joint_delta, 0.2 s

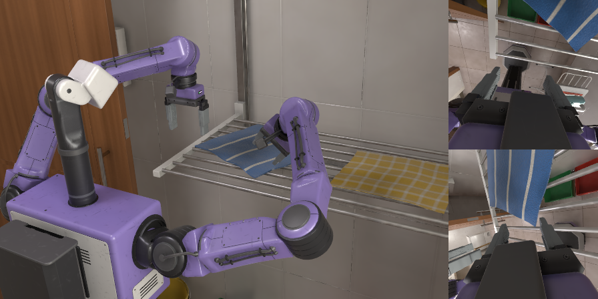R joints 161 72 45 105 -21 -81 60, 490 -261 1248, 37 59 -71, 0 -77 -64, 67. L joints 157 -7 51 61 29 -122 90, 421 -51 1307, 0 0 -100, 0 -100 0, 94. Torso joints 766. Camera -668 -828 1847, 78 47 -42, 50 -86 -5

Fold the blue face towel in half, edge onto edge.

R465527523520467509502487 L500501500502498503499500 T501
